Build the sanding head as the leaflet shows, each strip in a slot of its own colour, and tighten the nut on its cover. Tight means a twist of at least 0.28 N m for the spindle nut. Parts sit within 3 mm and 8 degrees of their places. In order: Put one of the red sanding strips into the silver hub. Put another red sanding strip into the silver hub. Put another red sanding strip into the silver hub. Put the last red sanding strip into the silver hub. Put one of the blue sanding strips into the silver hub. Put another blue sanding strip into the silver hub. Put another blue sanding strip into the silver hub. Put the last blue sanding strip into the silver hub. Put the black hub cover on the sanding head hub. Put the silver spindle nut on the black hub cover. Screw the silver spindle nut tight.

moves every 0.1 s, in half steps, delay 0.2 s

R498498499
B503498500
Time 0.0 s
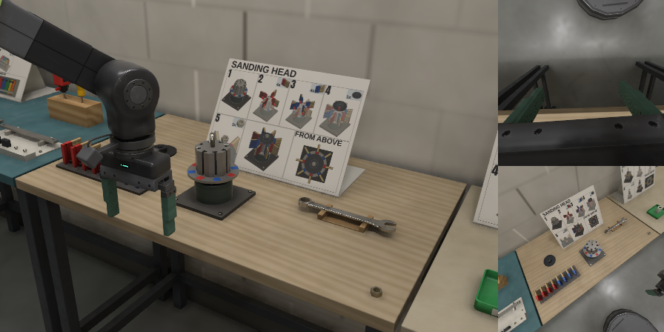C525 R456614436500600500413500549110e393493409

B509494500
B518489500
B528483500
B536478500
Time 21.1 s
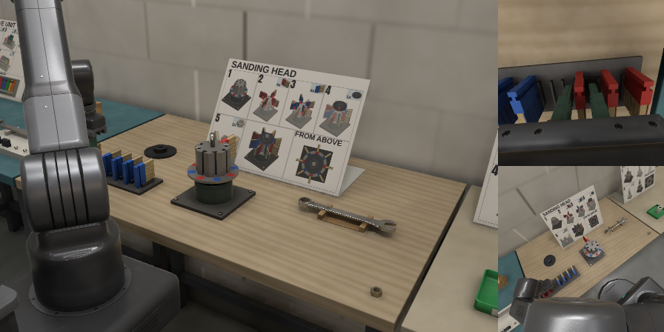C525 R394644565500600499415500553023e402520500

hold
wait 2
R501478498
R501454498
R501428498
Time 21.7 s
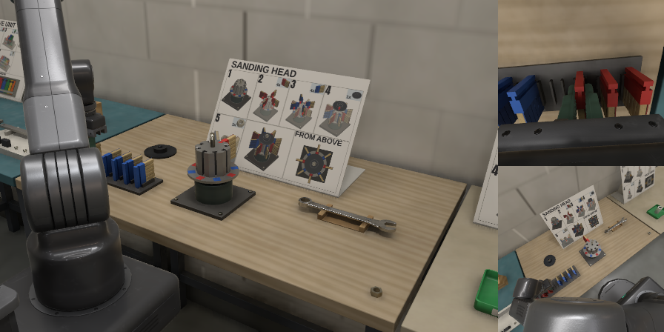C525 R394643565500600499415500553011e403519499

R502410497
R506404495500496500500
R516410492500490500500
R534430483500480500500
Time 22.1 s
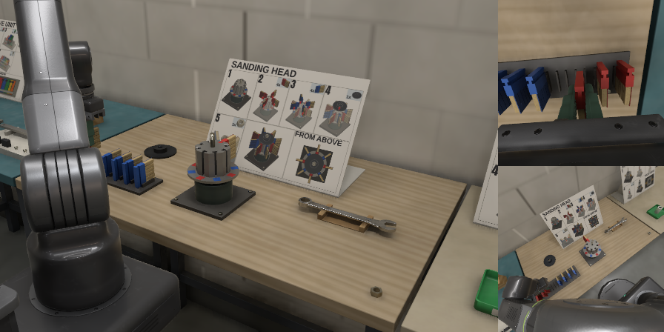C525 R395629565500600500415500553011e405513494

R552452475500470500500
R560464474500466500500
R560468474500466500500
R559468473500466500500
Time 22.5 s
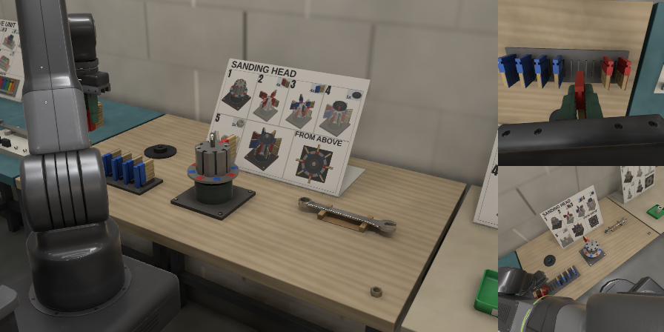C525 R401614562499600500408500539011e411505485

R557468472501466498500
R559470473501466498500
R559470476498466499500
R559470476498466499500
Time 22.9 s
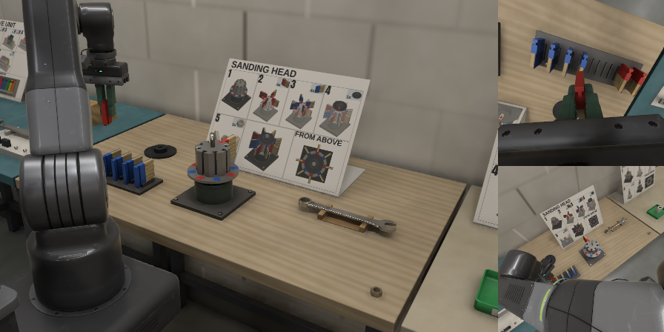C525 R414607556499600500401499514011e418499478

R560470474500466500500
R560474471500466500500
R559480473500466500500
R559488473500466500500
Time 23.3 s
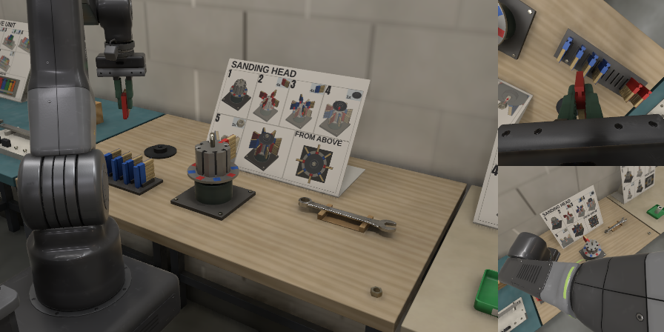C525 R427601551500600500401500487011e424495472

R559496473501466498500
R559498473501466498500
R561500472500464500500
R561498472500464500500
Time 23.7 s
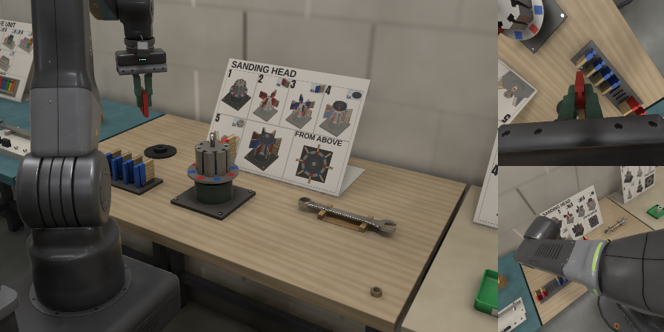C525 R442598545500600500409500459011e430492466

R559498473498466499500
R556498473500466497500
R557500475501466498500
R559500473500466500500
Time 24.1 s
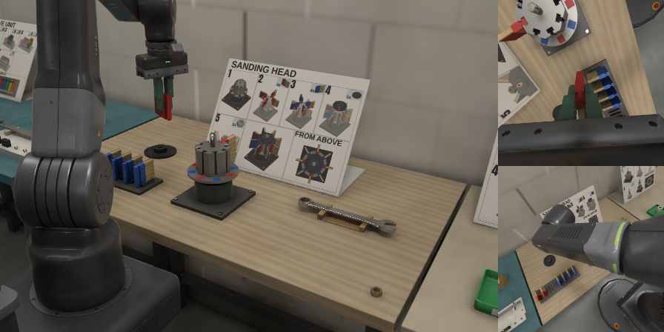C525 R453598540499600500421499438011e433491463

R556502473500468500500
R544520480500474500500
R530542485500480500500
R516546492
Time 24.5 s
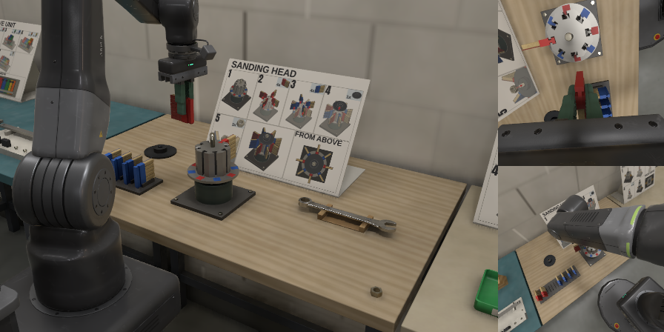C525 R466599534500600500440500420011e438490461

R505536496
R500520497
hold
hold
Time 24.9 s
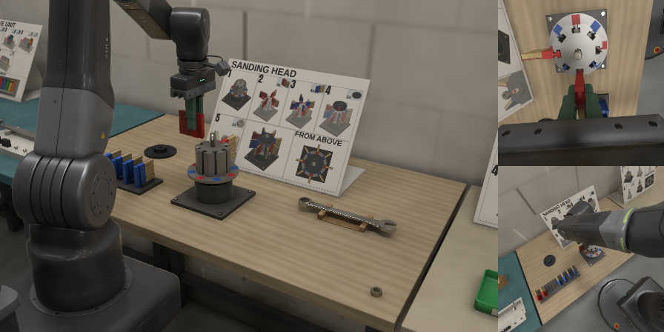C525 R470608532499600499447499415011e440492466

hold
R498500499
R497500500
R496502502
R499504502
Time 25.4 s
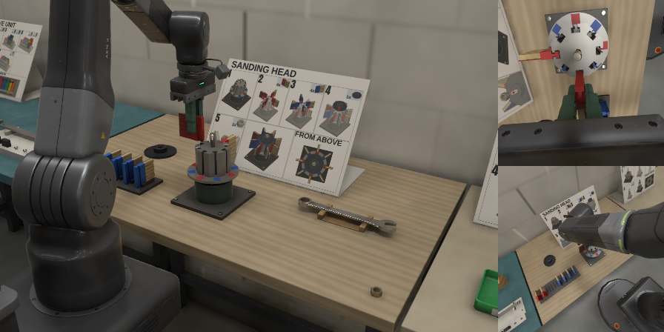C525 R470609532500600500447499415011e440492466

R500504500
R500504497
R500506497
R500506497
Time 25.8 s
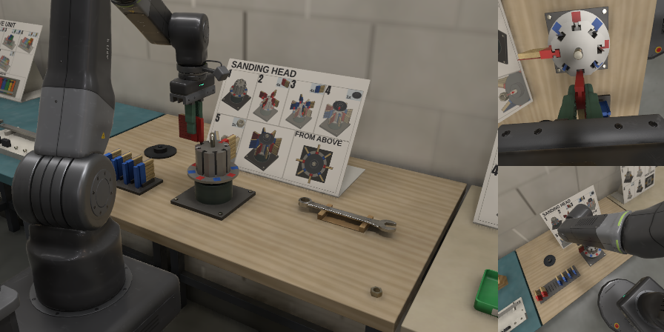C525 R470610533500600500447499415011e440493467

R500508500
R498510499
R500510497
R500510497
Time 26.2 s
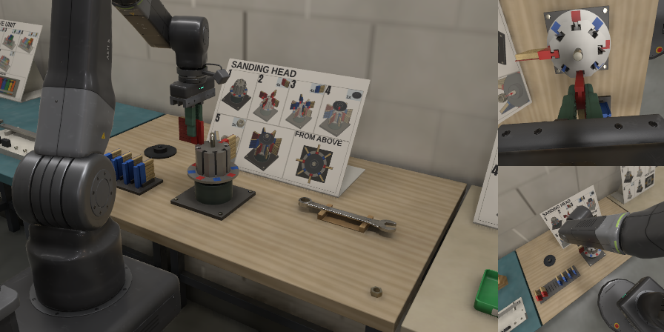C525 R470612533500600499447499415011e440494469

R500510497
R500510497
R500510497
R500510497
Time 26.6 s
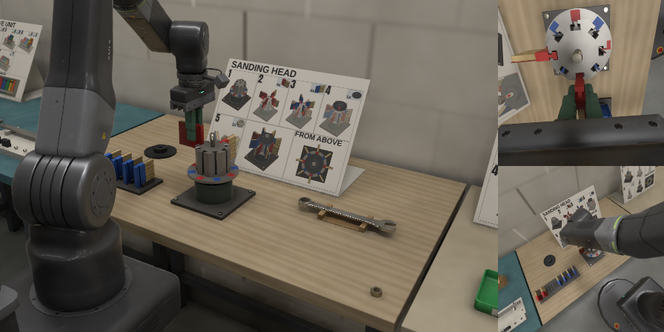C525 R470614533500600500447499415011e441494470

R498508499
R500508500
R500510500
R500512497
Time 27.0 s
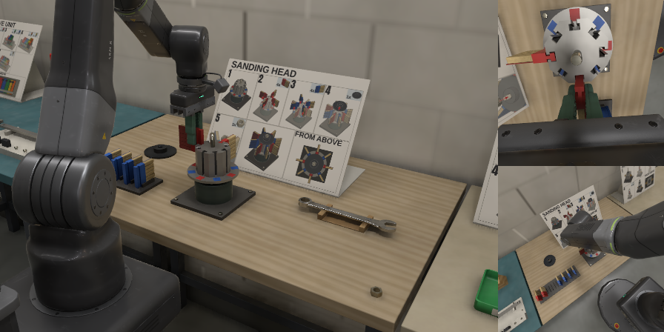C525 R470617533500600499447499415011e441495471

R500510497
R498510499
R498510499
R500508497
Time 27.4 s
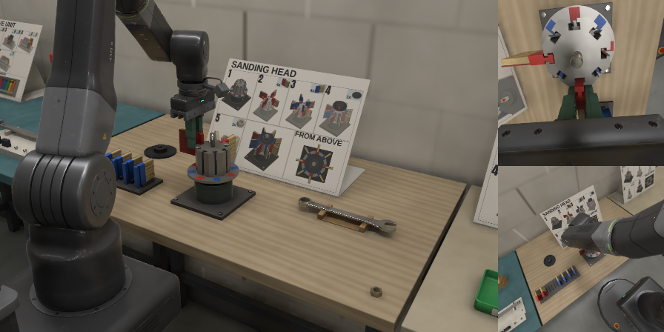C525 R470619533500600500447499415011e441496473

R500508497
R500510497
R501512498
R500510500
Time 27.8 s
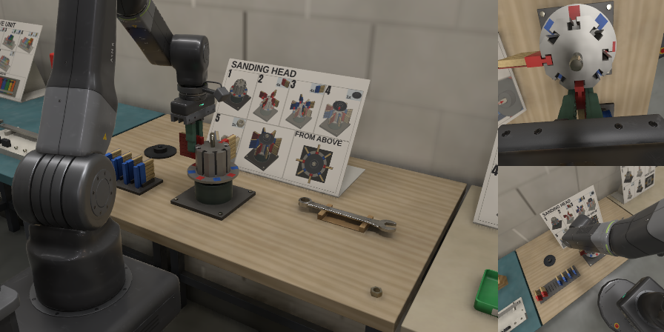C525 R470622533500600500447499415011e441496474

R498508499
R501506498
R501506498
R501506498
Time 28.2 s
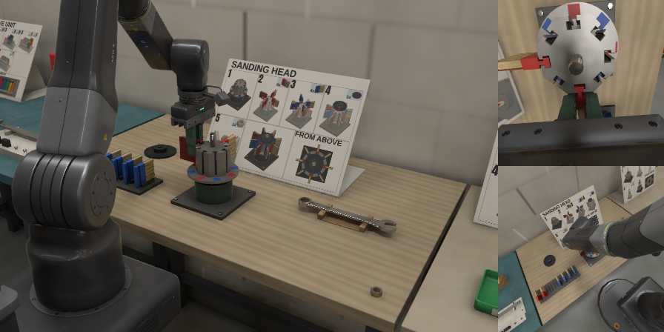C525 R470624533500600500447499415011e442497476

hold
R500502500
R498504499
hold
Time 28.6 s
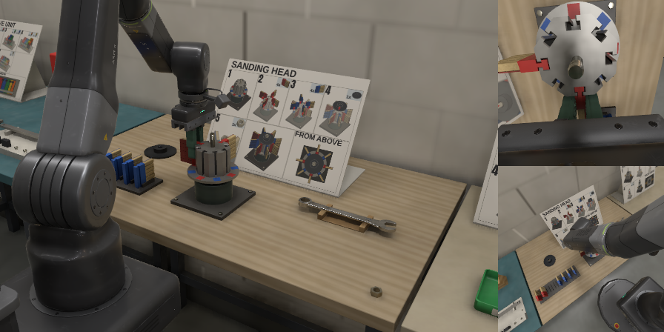C525 R470625533500600500447499415011e442498477

R498504499
R498506499
R501498498
hold
hold
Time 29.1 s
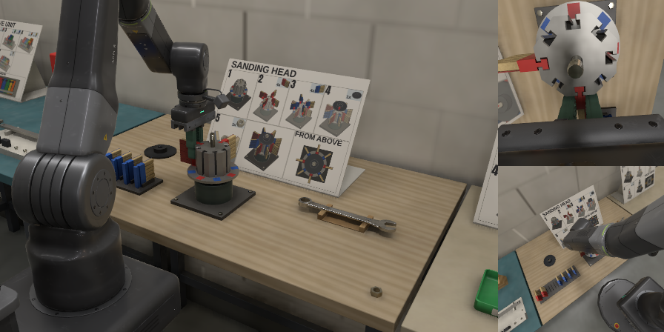C525 R470626533500600499447500415011e442498478

hold
hold
hold
R498500499500500500515
R498500499500498500512
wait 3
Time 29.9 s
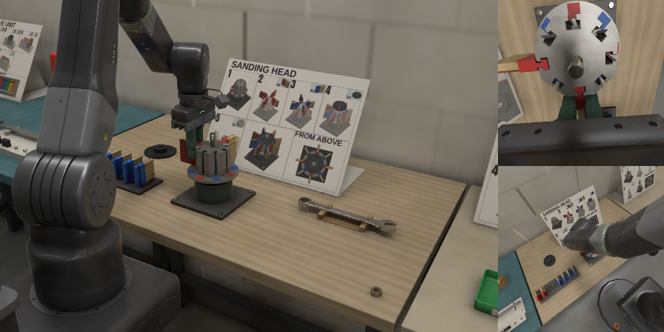C525 R470626533500600500447499415011e442498477

hold
hold
hold
hold
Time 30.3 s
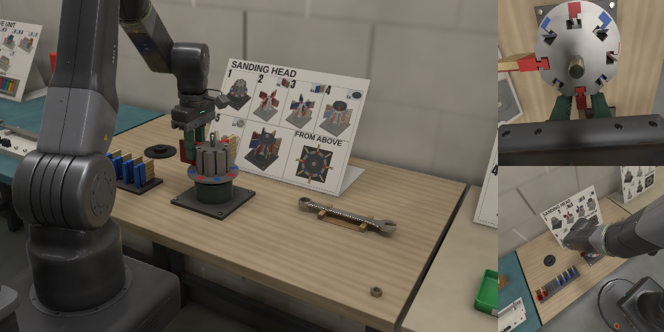C525 R470626533500600500448499415026e442498477

hold
R501476498
R501452498501500498500
R500426497
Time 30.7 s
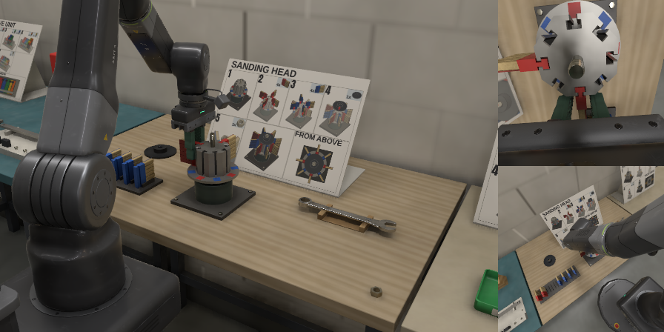C525 R470625533500600499448499415023e442498477

R496408499500502500500
R487408505500508500500
R472424512500516500500
R452458520500526500500
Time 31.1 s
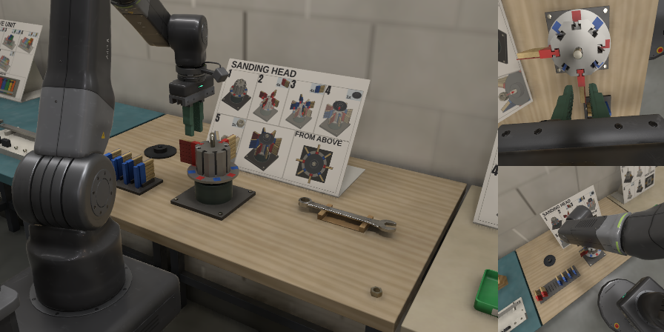C525 R469608533500600500446500416023e440493468

R437490524500534500500
R431506527499536502500
R431508527499536502500
R431508527502538501500
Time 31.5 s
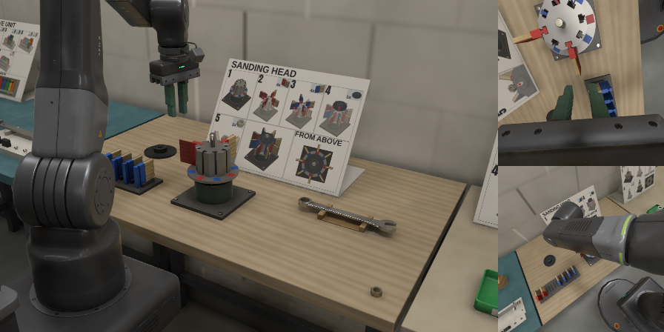C525 R458601538501600500430500429023e435491463

R431506527502538501500
R431504527500536500500
R430504529500536500500
R430506529502536501500
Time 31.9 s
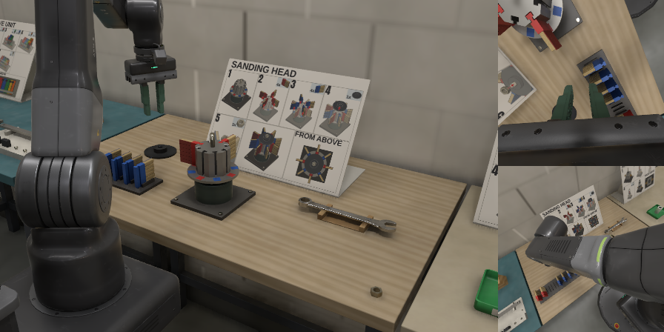C525 R443603545500600500412500452023e430493468

R433510528502538501500
R431516527502538501500
R431522527502536501500
R431526527499536502500
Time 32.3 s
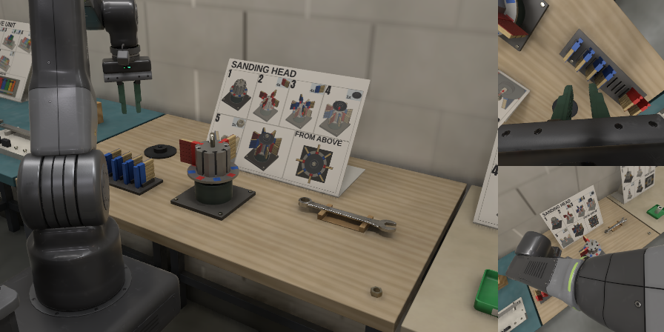C525 R427605552501600500402501479023e424495473

R434528527499536502500
R434530527502536501500
R433530528502538501500
R431528527502538501500
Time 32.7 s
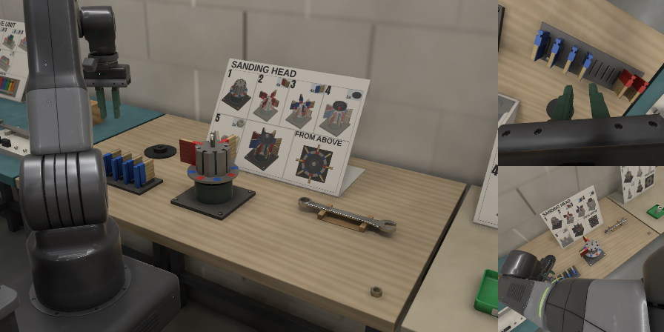C525 R412611559500600500400500506023e417501481

R433526526502536501500
R433528526502536501500
R435534525500536500500
R448552522500528500500
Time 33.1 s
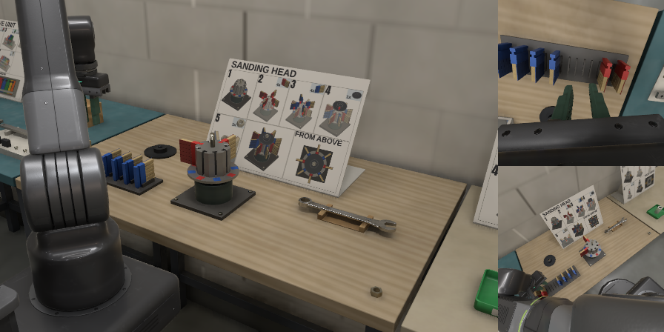C525 R397618566500600500406500534023e409507488

R462572515502520501500
R481580506
R496576499502504501500
R502562497
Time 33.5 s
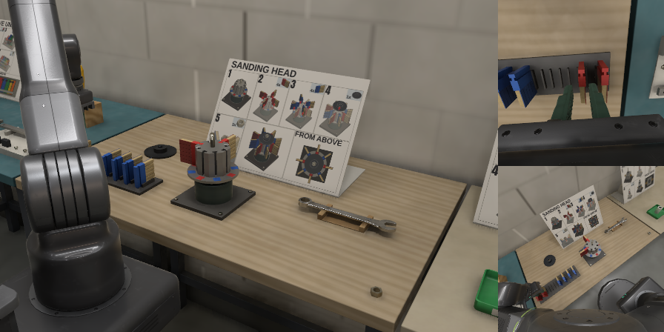C525 R386631570501600500415501552023e401516496

R502544497
R501522498
hold
hold
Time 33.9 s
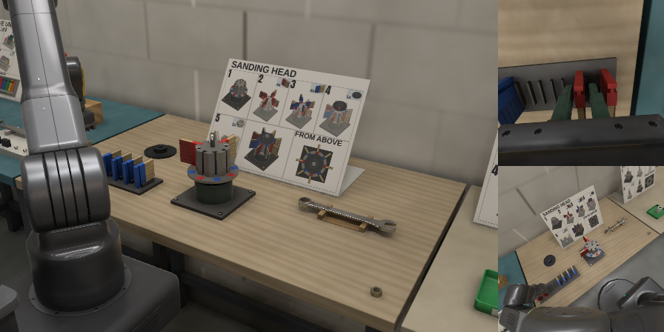C525 R386644570500600500415500553023e398523501

R502496497500498500477
hold
hold
R500498497
hold
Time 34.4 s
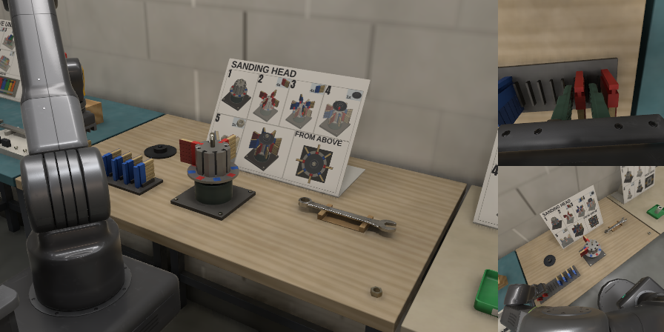C525 R386644570500600500415500552021e398524502

hold
hold
hold
R501476498
R501450498
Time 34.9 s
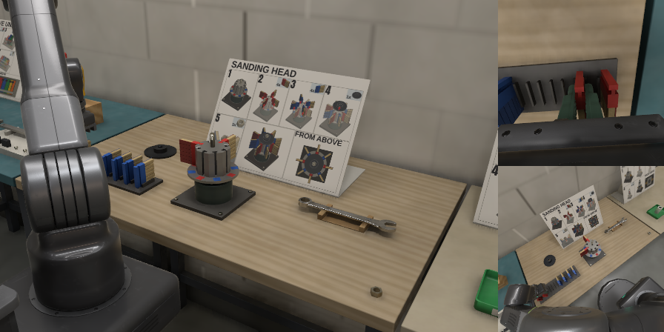C525 R386644570500600500415500552011e398524502

R501424498
R502408497
R507404493500494500500
R515412489500486500500
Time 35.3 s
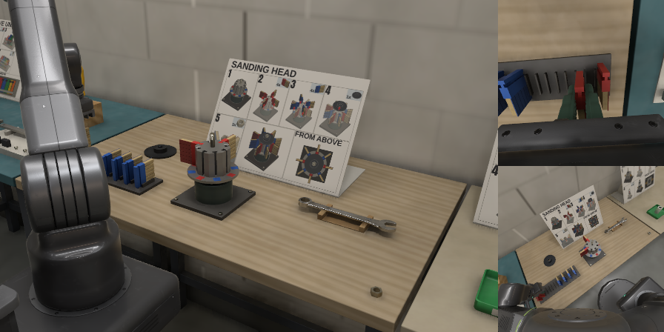C525 R386632570500600500415500552011e400519498

R526440481500476500500
R533468477500466500500
R536480477498462499500
R537482475498464499500
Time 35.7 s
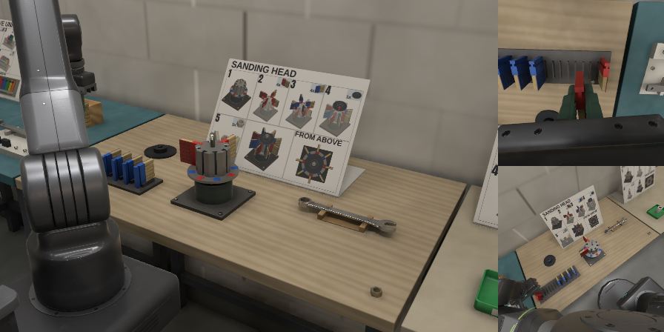C525 R390616568500600501408500540011e404510490

R537484475500464500500
R535482476500464500500
R536480477500464500500
R537480475500462500500
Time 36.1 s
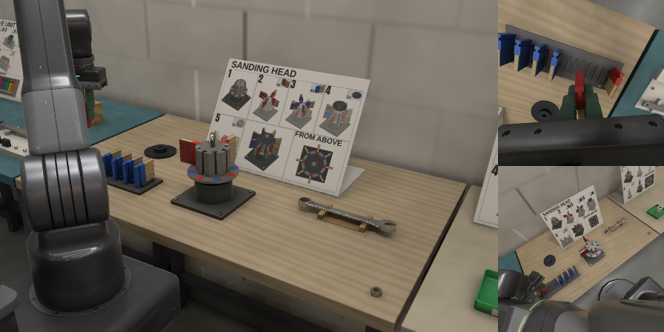C525 R398612563500600500401500512011e409505485

R537482475500462500500
R537482475500464500500
R536482477500464500500
R535482476498464499500
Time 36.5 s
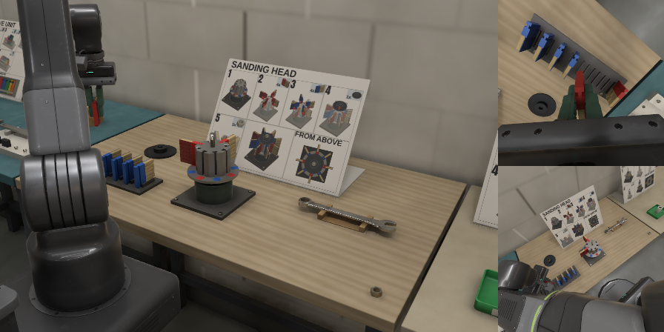C525 R406609558500600500401500483011e414501480

R537482475500464497500
R537482475501464498500
R537480475500464500500
R537482475500464500500
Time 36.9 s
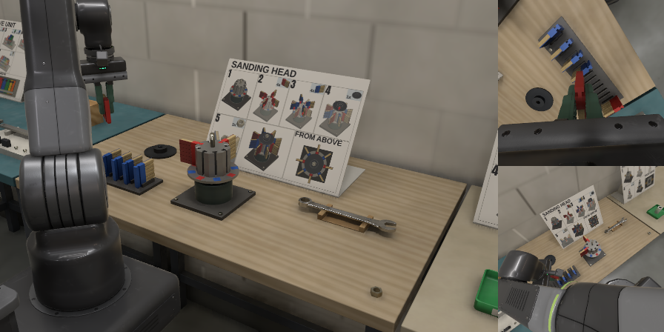C525 R414605553500600500410500456011e418497475

R536482477500462500500
R536482477500462500500
R537482475500464500500
R537482475500464500500
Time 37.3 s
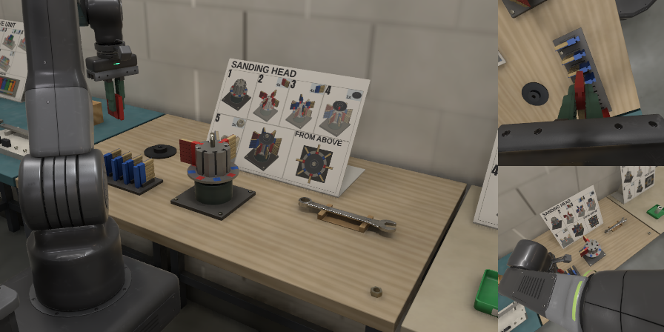C525 R422601548500600500426500432011e422494469

R537484475500464500500
R537490475500464500500
R536494477500464500500
R536498477498464499500
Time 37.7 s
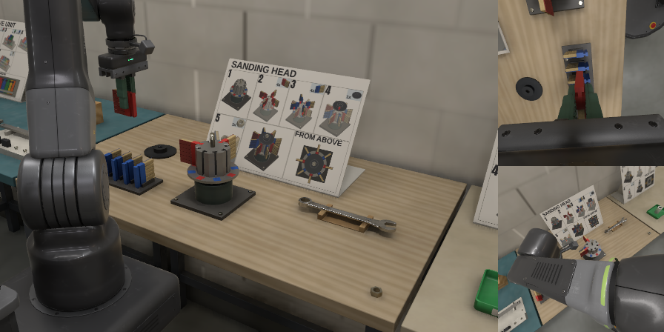C525 R430598542500600500448500415011e425491464

R537500475501464498500
R536500477501462498500
R536500477500462500500
R536500477500464500500
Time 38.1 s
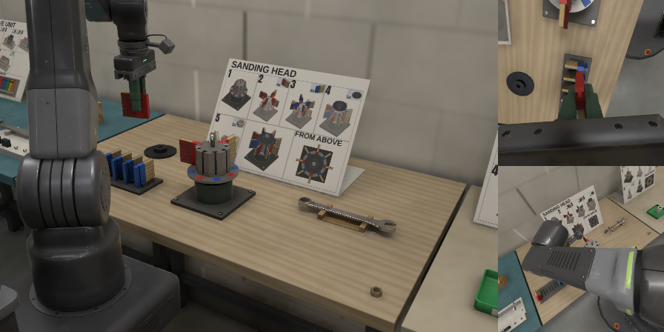C525 R438598537500600500474500403011e428490460

R537500475500464500500
R536500477500464500500
R536500477498464499500
R537500475500464497500
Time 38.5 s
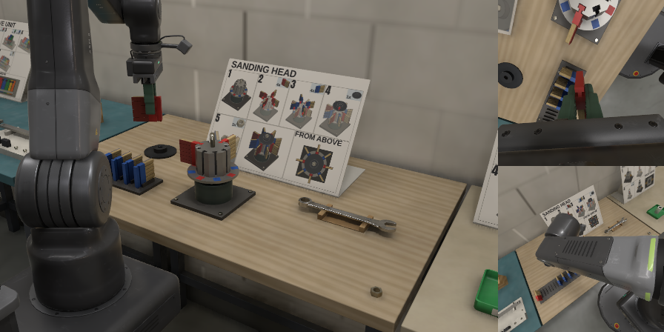C525 R446598532500600500502500400011e431489457

R537500475501462498500
R537500475500462500500
R536500477500464500500
R536500477500464500500
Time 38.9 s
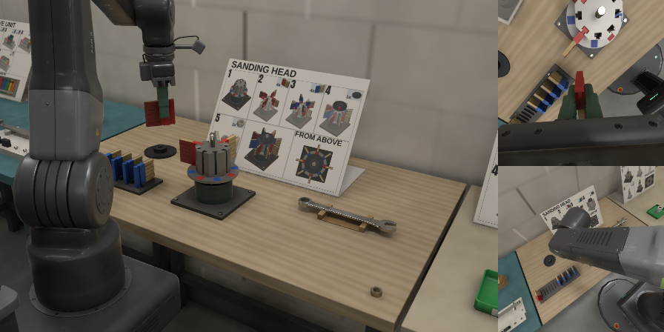C525 R455598526500600500534500406011e433488453

R535500476500464500500
R535500476500464500500
R536500477500464500500
R536500477500462500500
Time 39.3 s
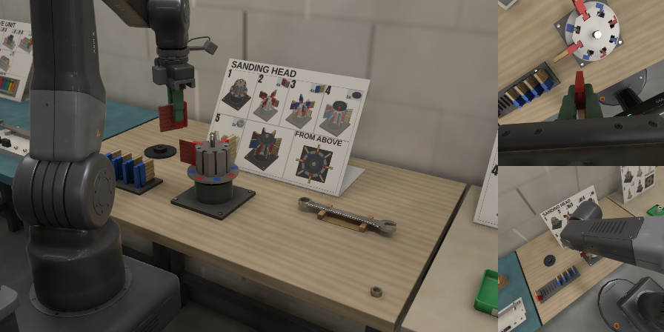C525 R462599522500600500556500417011e435487451

R535500476498462499500
R533502477500464497500
R528522481501472498500
R522540486500480500500
